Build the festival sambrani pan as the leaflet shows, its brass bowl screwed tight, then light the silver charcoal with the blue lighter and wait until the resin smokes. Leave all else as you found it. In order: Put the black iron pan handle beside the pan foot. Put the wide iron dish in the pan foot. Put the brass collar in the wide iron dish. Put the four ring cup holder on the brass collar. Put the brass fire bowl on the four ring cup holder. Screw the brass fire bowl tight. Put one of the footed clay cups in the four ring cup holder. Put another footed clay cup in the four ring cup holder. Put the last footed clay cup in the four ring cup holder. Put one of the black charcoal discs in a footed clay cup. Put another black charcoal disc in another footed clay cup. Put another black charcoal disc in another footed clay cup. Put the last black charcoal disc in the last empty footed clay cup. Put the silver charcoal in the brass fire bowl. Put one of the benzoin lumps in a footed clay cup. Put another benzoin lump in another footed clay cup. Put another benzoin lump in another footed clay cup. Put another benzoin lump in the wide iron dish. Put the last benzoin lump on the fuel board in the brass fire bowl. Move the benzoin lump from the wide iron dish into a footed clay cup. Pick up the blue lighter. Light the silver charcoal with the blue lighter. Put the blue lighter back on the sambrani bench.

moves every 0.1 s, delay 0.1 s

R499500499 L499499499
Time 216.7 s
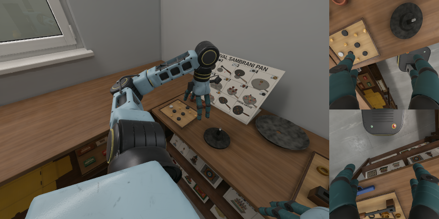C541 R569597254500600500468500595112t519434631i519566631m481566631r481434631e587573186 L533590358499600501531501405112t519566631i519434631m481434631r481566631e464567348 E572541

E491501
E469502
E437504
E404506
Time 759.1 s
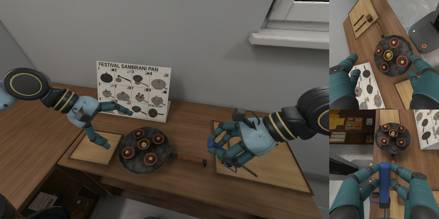C545 R537578296440578514521499598017t519485630i519518631m481517631r481484630e623563240 L462579314564576507446551434104t518560631i519440631m481440631r481560631e375545255 E512545

R475468514505501522500 L507485499507510490500
R475468513504500522500 L508485498507510490500
R475468513505500521500 L509485498507510489500
R475468513505501521500t500525487m500460473r500538475 L510486498507510489500
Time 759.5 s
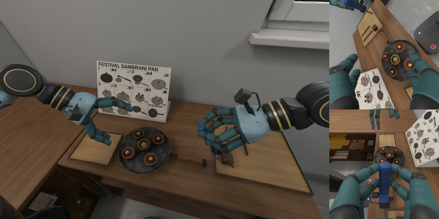C545 R528568301423561518522499598017t519485630i519518631m481517631r481484630e622565243 L465574314573568504445562444104t518560631i519440631m481440631r481560631e375545254 E512545

R475470513505501522500 L510486498507510489500
R476475512504501522500 L511486497507510490500
R478481511504501522500 L511486497507511490500
R479487510505500521500e491520504 L512486497507511490500
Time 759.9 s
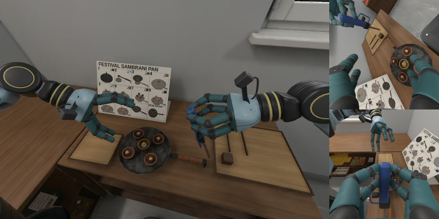C545 R519558306411540521522499597017t519485630i519518631m481517631r481484630e619569247 L468569313581559500447573456104t518560631i519440631m481440631r481560631e375546255 E512545

R480492510505500521500 L512486498507510489500
R480498509505500521500 L512487498507510489500
R480502509505500521500 L512487497507510489500
R481505509505500521500 L513487497507510490500
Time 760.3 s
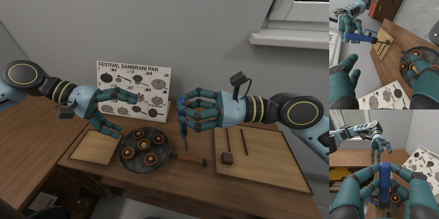C545 R512555309404517522522499597017t519485630i519518631m481517631r481484630e615577249 L472565312587549494452582468104t518560631i519440631m481440631r481560631e375547257 E512545

R482506508504501521500 L513487497507510490500
R484507507504501521500 L512487497506510490500
R485508507504501520500 L512488497506509490500
R486507506504501518500 L511489497506508491500
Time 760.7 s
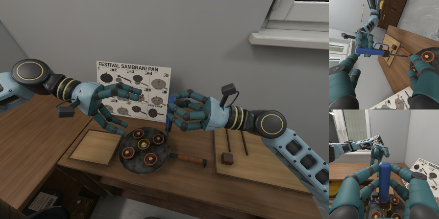C545 R506557312403493522523499597017t519485630i519518631m481517631r481484630e608590248 L476560311591539487459589479104t518560631i519440631m481440631r481560631e376548261 E512545

R487507505503501515500 L510490498505507492500
R489505504503500513500 L508492498504506493500
R491504503502500510500 L506493498503505495500
R493502502502500508500 L505495498503504496500
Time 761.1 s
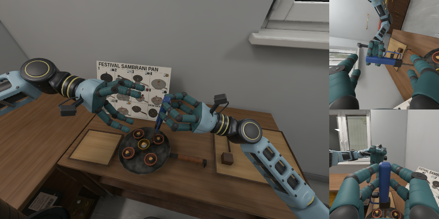C545 R501559315406474522523499597017t519485630i519518631m481517631r481484630e595603246 L479557311593531481466593488104t518560631i519440631m481440631r481560631e377549265 E512545

R496501500 L504496498
R498500500500500503500
R500500499m500460472
L501499499
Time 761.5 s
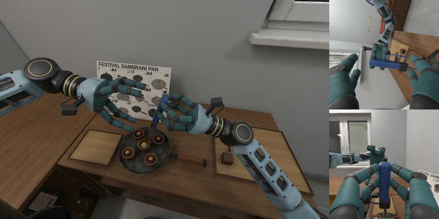C545 R500559315407470522523500597017t519485630i519518631m481517631r481484630e592606245 L480556311593530480468594490104t518560631i519440631m481440631r481560631e378549266 E512545

hold
hold
hold
hold
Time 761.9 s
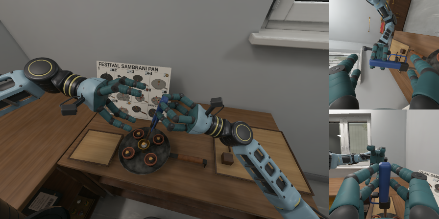C545 R500559315407470522523500597017t519485630i519518631m481517631r481484630e591606245 L480556311593530480468594490104t518560631i519440631m481440631r481560631e378549266 E512545

R501499498 L502499498
hold
hold
hold
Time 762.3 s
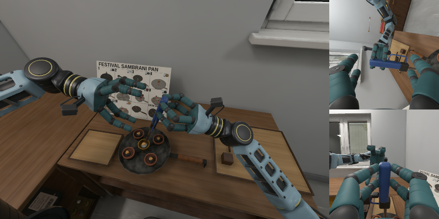C545 R500559315407470522523500597017t519485630i519518631m481517631r481484630e592606245 L480556311593530480468594490104t518560631i519440631m481440631r481560631e378549267 E512545

hold
L504500498
L507501497
L512503496
